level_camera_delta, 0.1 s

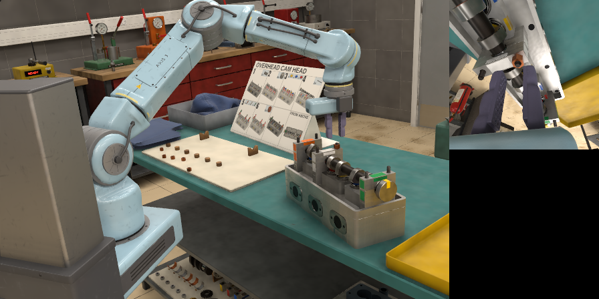R 249 344 1092, 0 100 -1, 99 0 16, 20. Base. Camera 535, -3 32 95, 100 9 0

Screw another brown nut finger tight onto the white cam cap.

R486483513501485500500 B500500500
